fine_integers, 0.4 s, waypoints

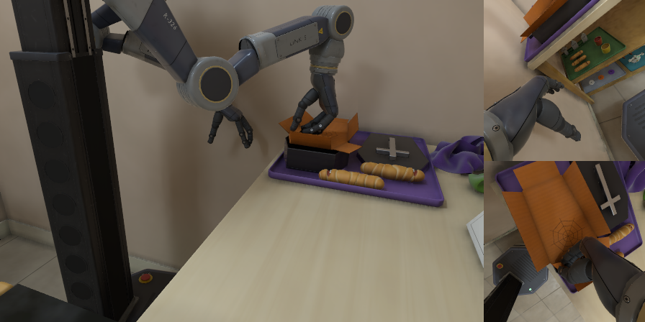R 415 73 875, -64 -14 -75, 74 16 -66, 0, tips 15 41 124, 20 53 125, 4 53 125, -12 51 121, -28 51 109. L 209 261 762, 0 0 -100, -100 9 0, 96, tips 15 12 123, 21 -106 124, 4 -106 125, -13 -107 122, -28 -104 102. Base. Camera 423 -705 1102, -16 91 -38, 98 18 2
41491,7284,87543,-16302,-20128,7556,0,1519,4120,12350,2002,5301,12483,428,5254,12521,-1246,5070,12119,-2784,5125,10900,20916,26053,76225,21228,-23123,-39,9600,1501,1201,12308,2112,-10568,12423,401,-10622,12529,-1256,-10689,12155,-2817,-10437,10222,0,0,0

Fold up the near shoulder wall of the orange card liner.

41640,7033,87686,-15907,-20537,7727,0,1658,5853,11657,1997,4275,12110,462,4883,12317,-1145,4768,11917,-2776,5122,10901,20900,26069,76214,21353,-23047,88,9600,1500,1200,12308,2113,-10568,12423,401,-10622,12529,-1257,-10689,12155,-2817,-10437,10222,25,-8,0
